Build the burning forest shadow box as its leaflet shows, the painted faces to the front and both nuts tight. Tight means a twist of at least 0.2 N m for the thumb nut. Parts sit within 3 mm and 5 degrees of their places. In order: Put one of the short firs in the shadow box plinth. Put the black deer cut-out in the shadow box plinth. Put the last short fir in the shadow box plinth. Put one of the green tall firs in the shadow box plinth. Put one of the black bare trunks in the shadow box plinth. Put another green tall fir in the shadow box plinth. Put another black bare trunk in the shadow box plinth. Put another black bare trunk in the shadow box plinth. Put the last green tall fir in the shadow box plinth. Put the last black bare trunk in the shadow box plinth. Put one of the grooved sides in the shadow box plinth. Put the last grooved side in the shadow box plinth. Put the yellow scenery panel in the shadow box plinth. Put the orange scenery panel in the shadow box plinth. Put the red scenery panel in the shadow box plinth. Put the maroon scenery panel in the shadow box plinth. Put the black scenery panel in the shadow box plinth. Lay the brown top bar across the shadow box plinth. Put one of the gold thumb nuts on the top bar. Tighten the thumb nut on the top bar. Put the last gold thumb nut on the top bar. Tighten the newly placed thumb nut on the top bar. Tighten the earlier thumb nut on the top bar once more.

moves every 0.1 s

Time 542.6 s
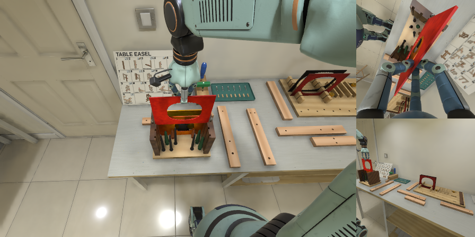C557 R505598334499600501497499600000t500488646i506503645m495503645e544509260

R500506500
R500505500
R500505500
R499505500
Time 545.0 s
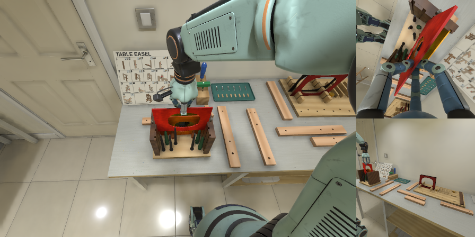C557 R505613334498600501497499600000t500488646i506503645m495503645e542510264

R500505501
R500505501
R500506500
R500506500
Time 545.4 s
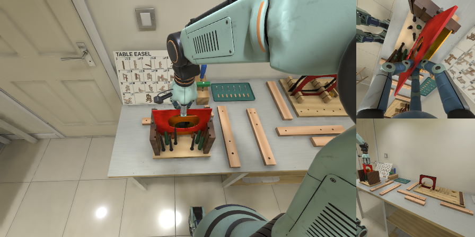C557 R505615334498600501497499600000t500488646i506503645m495503645e541511266

R500505500
R500505500
R500505500
R500505500
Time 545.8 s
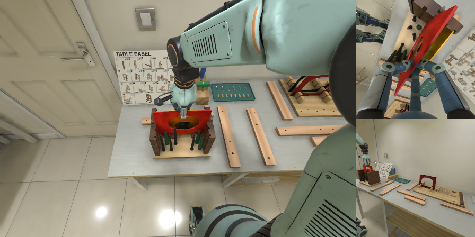C557 R505618334498600501497499600000t500488646i506503645m495503645e541511267

R500506500
R500506500
R500506500
R500505500
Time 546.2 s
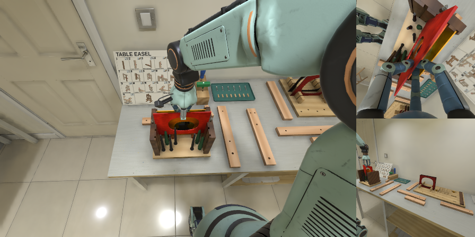C557 R505621334498600501497499600000t500488646i506503645m495503645e540512268

R500506500
R500506500
R500505500
R500505500
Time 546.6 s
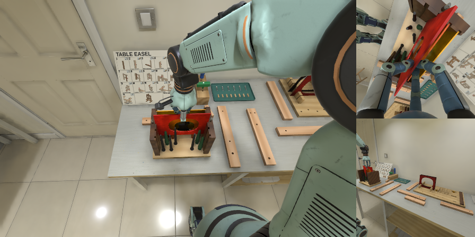C557 R505623334498600501497499600000t500488646i506503645m495503645e540512269

R500506499
R500506499
R500505500
R500505500
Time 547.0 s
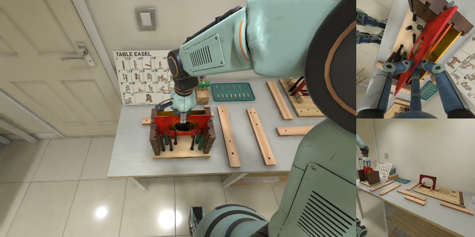C557 R505625334498600501497499600000t500488646i506503645m495503645e539513270

R500505500
R500505500
R500505500
R500505500
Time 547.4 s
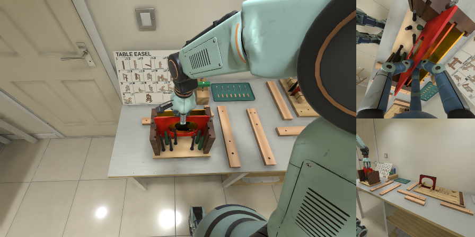C557 R505628334498600501497499600000t500488646i506503645m495503645e539514271

R500506500
R500506500
R500505500
R500505500
